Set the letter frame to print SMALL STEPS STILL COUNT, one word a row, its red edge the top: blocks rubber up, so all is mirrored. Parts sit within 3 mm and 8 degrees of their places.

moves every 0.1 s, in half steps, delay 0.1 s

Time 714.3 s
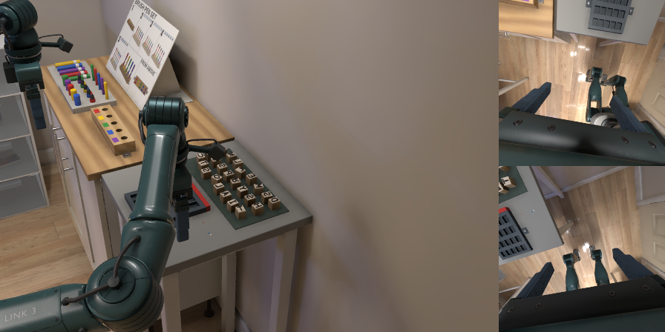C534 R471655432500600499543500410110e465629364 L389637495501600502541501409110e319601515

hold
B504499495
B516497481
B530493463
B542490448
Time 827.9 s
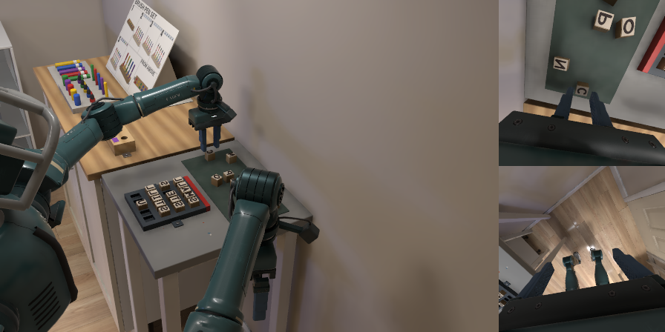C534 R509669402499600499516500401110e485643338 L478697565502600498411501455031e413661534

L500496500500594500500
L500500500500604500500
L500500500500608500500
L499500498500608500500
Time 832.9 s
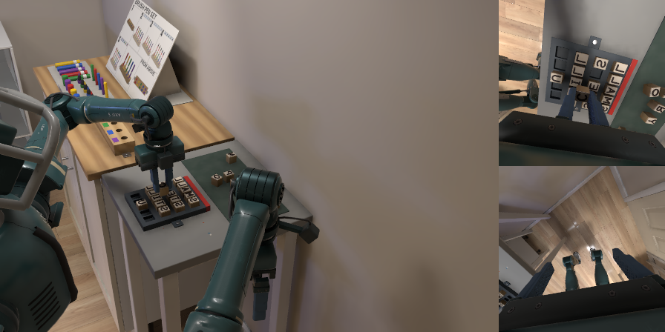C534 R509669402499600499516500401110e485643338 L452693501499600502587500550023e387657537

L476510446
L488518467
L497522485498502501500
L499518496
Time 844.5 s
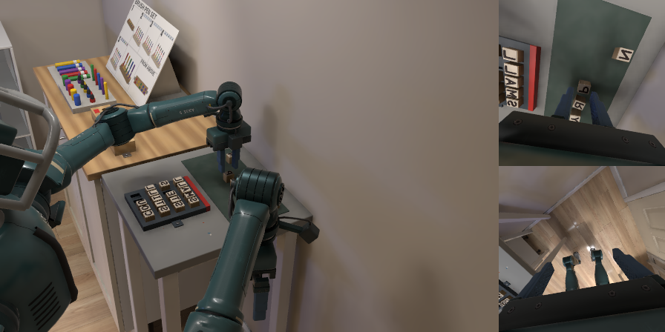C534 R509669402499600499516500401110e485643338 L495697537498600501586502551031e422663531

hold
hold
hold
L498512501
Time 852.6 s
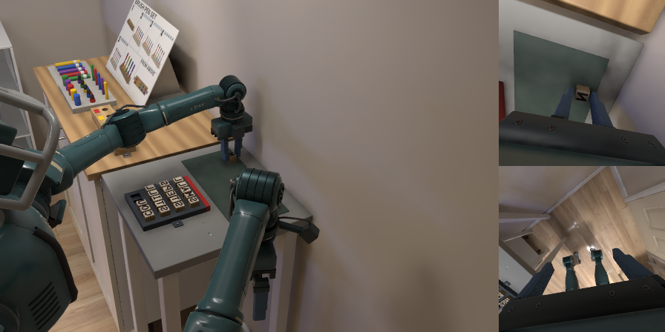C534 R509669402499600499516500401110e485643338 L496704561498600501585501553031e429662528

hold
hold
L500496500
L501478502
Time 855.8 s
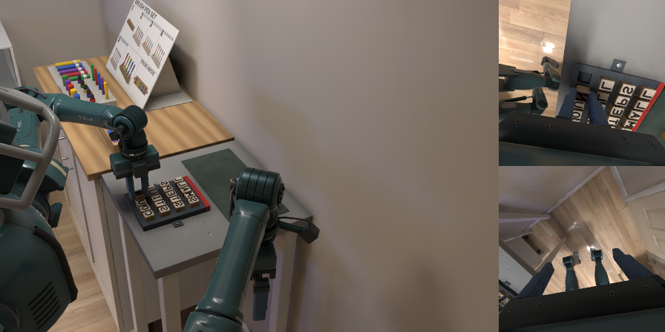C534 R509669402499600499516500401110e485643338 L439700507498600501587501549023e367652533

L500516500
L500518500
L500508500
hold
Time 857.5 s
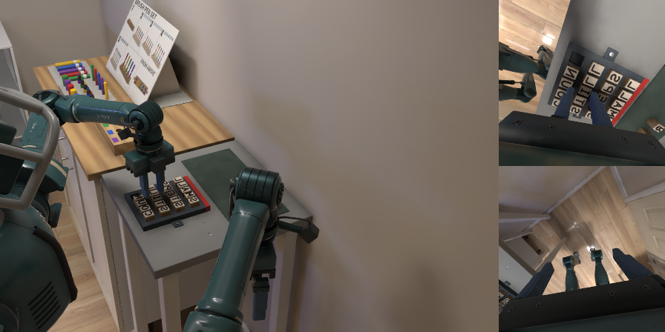C534 R509669402499600499516499401110e485643338 L454696505498600501568501573031e386657537

L603498485500434500500
L600500484500434500500
L600500484502434499500
L601502489502434499500e593512475
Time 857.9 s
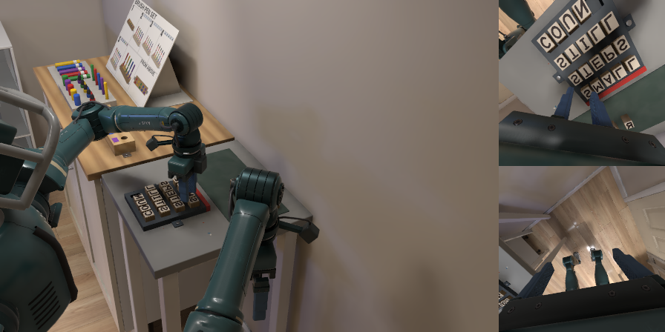C534 R509669402499600499516499401110e485643338 L477695503497600499524501597031e411664534

L602504490502434499500e589494470
L601502489500432497500e584486466
L591502489500436497500e570486467
L567504494502452499500e550480474
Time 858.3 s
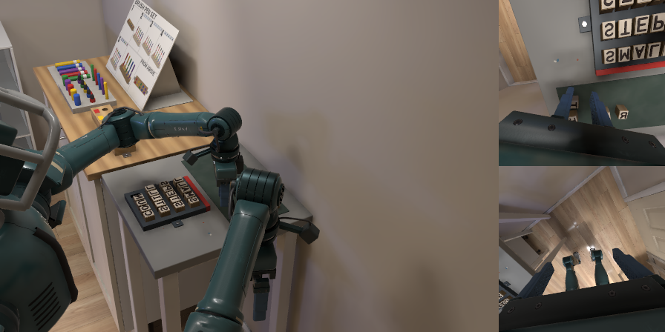C534 R509669402499600499516499401110e485643338 L495696501497600498480501598031e426663529

L542508497502472499500
L520508500500488497500
L507510503500496497500
L501506502
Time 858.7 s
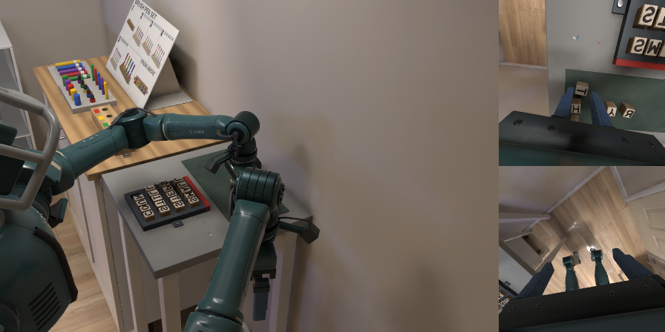C534 R509669402499600499516500401110e485643338 L503698501498600499461501592031e434661525

hold
hold
L501512502
L501524502
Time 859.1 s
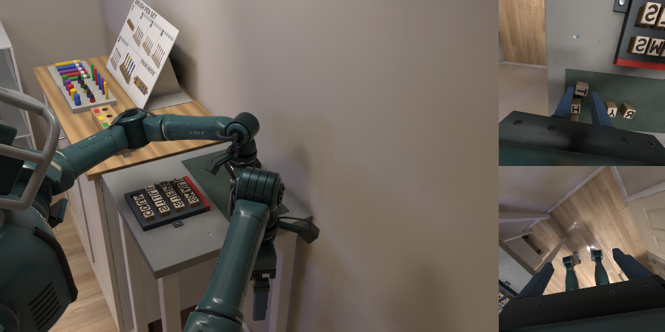C534 R509669402499600499516500401110e485643338 L503698501499600499461501592031e434661525

L501528502
L500524500
L500514500
hold
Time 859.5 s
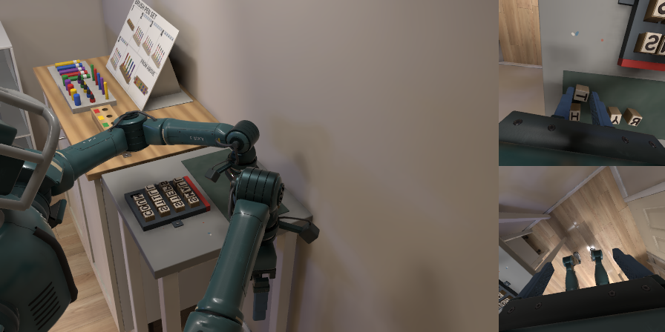C534 R509669402499600499516500401110e485643338 L504704501499600499461500592031e433664525

hold
hold
L500500500500500500483
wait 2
L500500500
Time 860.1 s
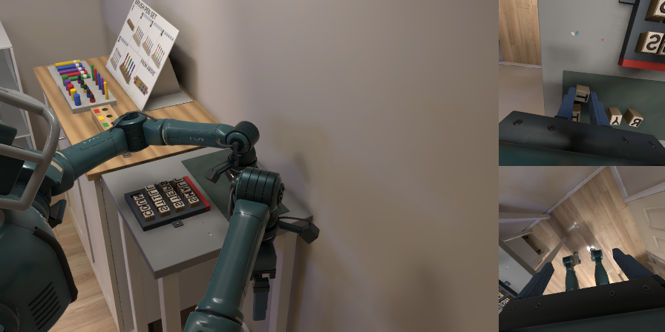C534 R509669402499600499516500401110e485643338 L504704501499600499461501592023e433664525

L500488500
L497468500
L487456502500506500500
L469456505500516500500
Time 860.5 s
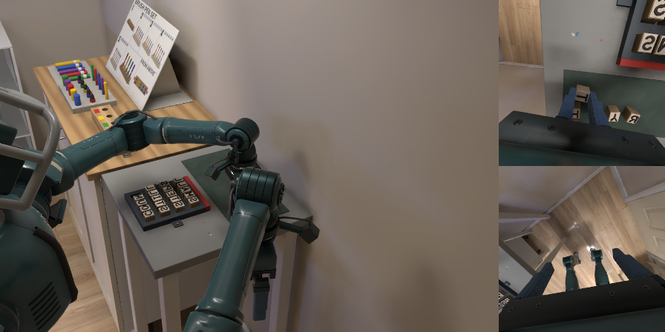C534 R509669402499600499516500401110e485643338 L503699501499600499462501592023e433661525

L447468509500528500500
L425482512498544501500
L413492516500554503500
L410498519500556503500
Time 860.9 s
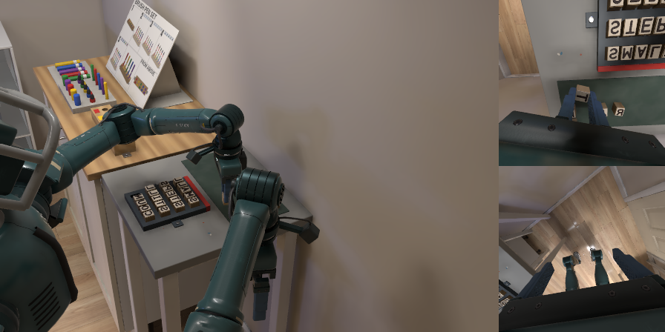C534 R509669402499600499516500401110e485643338 L490693503499600499488501599023e421660532

L408500520498556501500
L406502521500556500500
L405502519500556500500
L406502516500556503500
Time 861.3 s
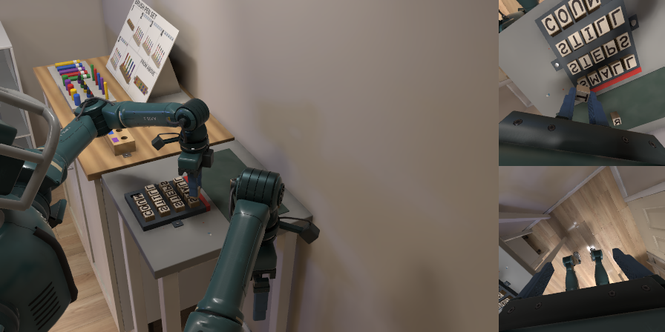C534 R509669402499600499516500401110e485643338 L470693506499600500530500595023e400659537

L409500517500556503500
L409500517498556501500
L410500519498558501500
L412500519500556500500
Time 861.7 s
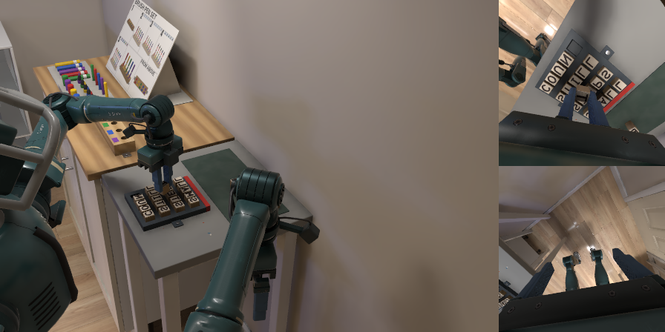C534 R509669402499600499516500401110e485643338 L452693509498600501563500578023e382657536

L426504517500548500500e408494475
L448510510501532502500
L475518506500518503500
L492522503
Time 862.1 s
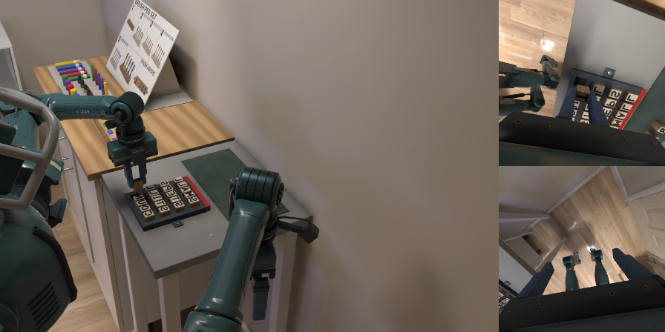C534 R509669402499600499516500401110e485643338 L436694512499600501585500552023e363655531

L498516501
L500508500
hold
hold
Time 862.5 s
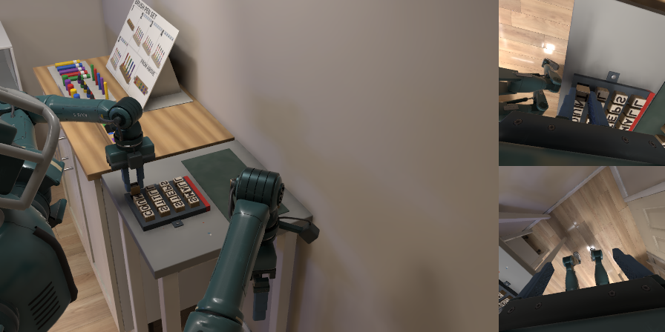C534 R509669402499600499516500401110e485643338 L435698512498600501587501549023e362654531

hold
L502508499
L500516497
L500516497
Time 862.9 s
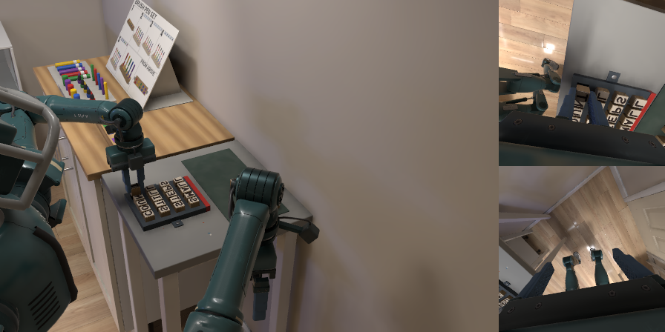C534 R509669402499600499516500401110e485643338 L435700512498600501587501549023e362654531

L500514500
L500514500
L500516500
L500510500
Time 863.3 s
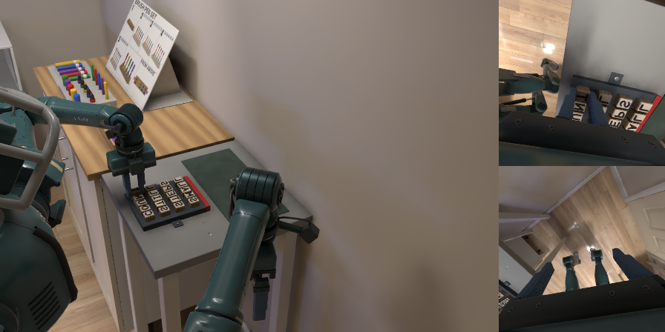C534 R509669402499600499516500401110e485643338 L435702512498600501587501549023e361654531

L501506502
hold
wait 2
L500504500502500499515
L500504500502500499508
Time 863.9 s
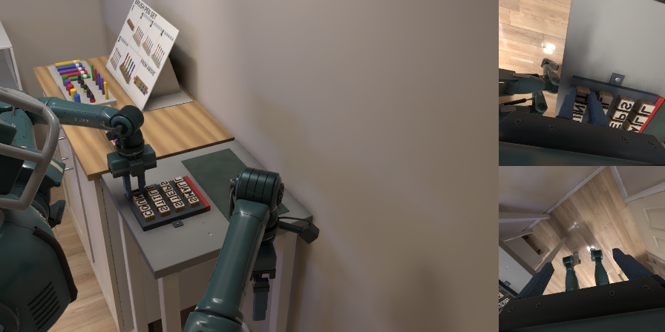C534 R509669402499600499516500401110e485643338 L435703512498600501587501549023e361654531

hold
hold
L500490500
L500478500
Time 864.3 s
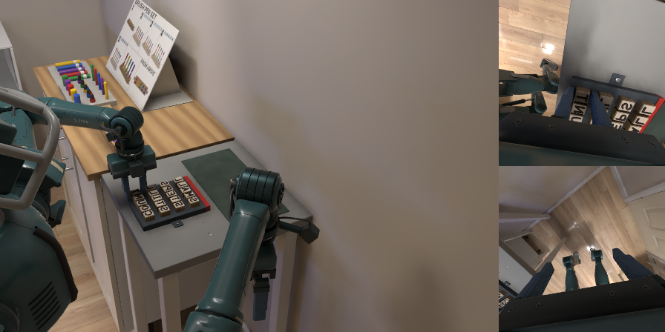C534 R509669402499600499516500401110e485643338 L435703512498600502587501549031e361654530

L500456503
L497432507
L492420516
L482424530
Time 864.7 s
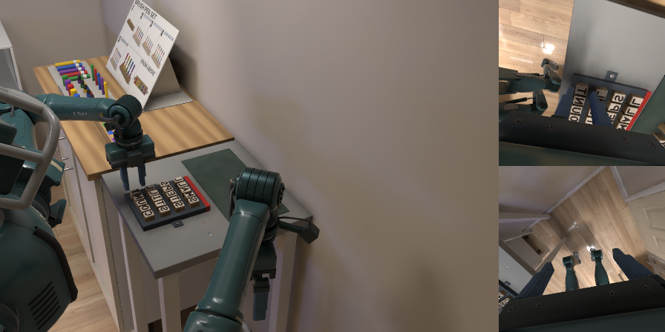C534 R509669402499600499516500401110e485643338 L435694512499600502587500549031e362654531

L478438538e491492494
L480456537e484484492
L486472528e484482492
L491486519e490482493
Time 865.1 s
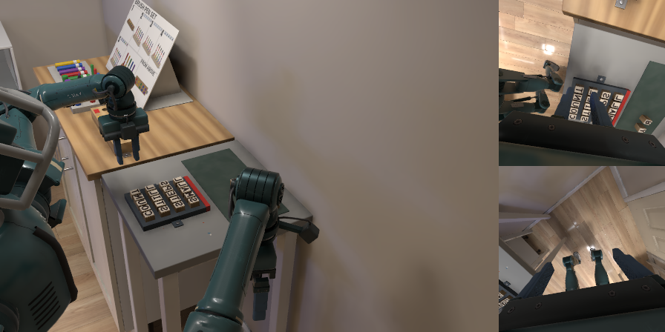C534 R509669402499600499516500401110e485643338 L431680520499600501587500549031e360653530

L497494512
L499498506
hold
hold
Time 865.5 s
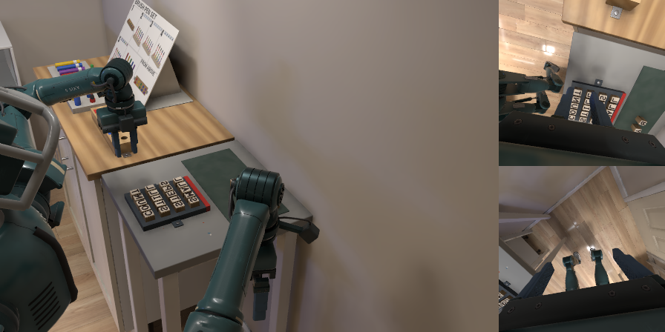C534 R509669402499600499516500401110e485643338 L430678522498600501587501549031e358650529

hold
hold
hold
hold
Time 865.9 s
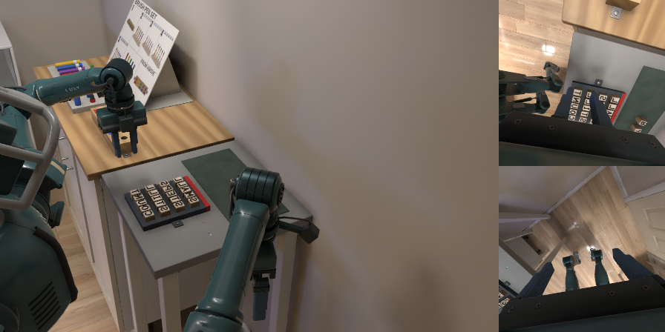C534 R509669402499600499516500401110e485643338 L430678522498600502587501549031e358650529

hold
hold
hold
hold
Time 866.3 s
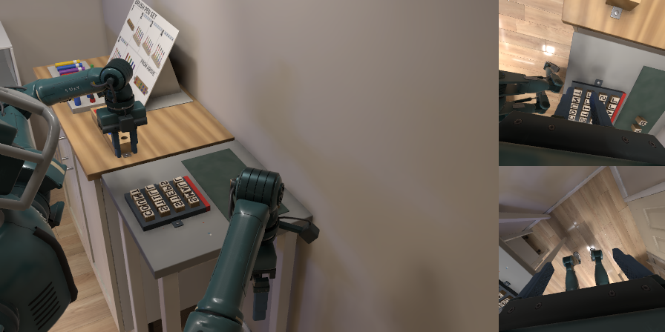C534 R509669402499600499516500401110e485643338 L430678522498600502587501549031e358650529

done
